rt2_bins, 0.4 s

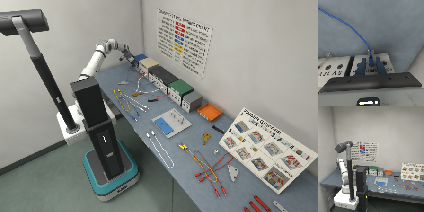R 516 -616 59, 1 -35 -94, 100 4 0, 28. Base. Camera -1013 105 1015, 60 -42 -68, -56 -83 1

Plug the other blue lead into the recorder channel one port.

0 86 165 173 129 129 97 189 128 128 128
